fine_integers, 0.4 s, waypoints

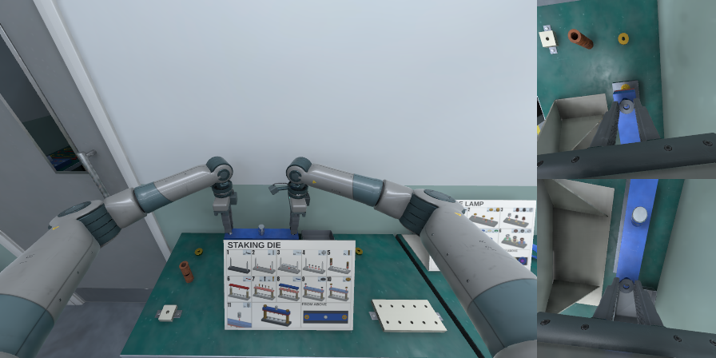R 652 -103 995, 0 0 -100, 100 0 0, 29. L 661 151 994, 0 0 -100, 100 0 0, 29. Base. Camera 147 -1 1554, 84 -1 -55, -1 -100 0
65236,-10306,99460,-22193,-22233,-25,2912,66052,15144,99415,22141,22246,-13,2912,0,0,0

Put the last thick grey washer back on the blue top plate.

65354,-10396,99243,-22192,-22240,-24,2531,65915,15096,99275,22149,22245,-8,2539,-10,-2,0
